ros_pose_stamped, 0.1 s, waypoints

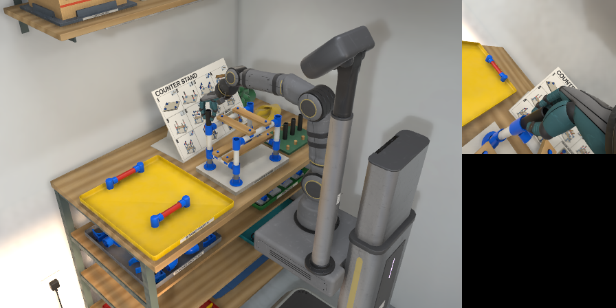R 529 29 240, 4 3 -100, 99 13 4, 13, tips 13 25 105, 18 51 105, 3 49 105. Base. Camera -541 1062 1097, 56 -60 -57, -73 -68 0
pose: {position: {x: 0.5285, y: 0.0287, z: 0.2396}, orientation: {x: 0.661, y: 0.750, z: 0.024, w: 0.005}}
gripper: {position: 0.0126}
thumb: {thumb_x: 0.0126, thumb_y: 0.0251, thumb_z: 0.1045}
index: {index_x: 0.0179, index_y: 0.0513, index_z: 0.1052}
middle: {middle_x: 0.0032, middle_y: 0.0493, middle_z: 0.1053}
base: {forward: 0.0000, left: 0.0000, turn_left: 0.000}

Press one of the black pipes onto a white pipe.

pose: {position: {x: 0.5286, y: 0.0283, z: 0.2383}, orientation: {x: 0.661, y: 0.750, z: 0.020, w: 0.005}}
gripper: {position: 0.0000}
thumb: {thumb_x: 0.0136, thumb_y: 0.0281, thumb_z: 0.1036}
index: {index_x: 0.0180, index_y: 0.0483, index_z: 0.1042}
middle: {middle_x: 0.0032, middle_y: 0.0493, middle_z: 0.1043}
base: {forward: -0.0005, left: -0.0009, turn_left: 0.000}
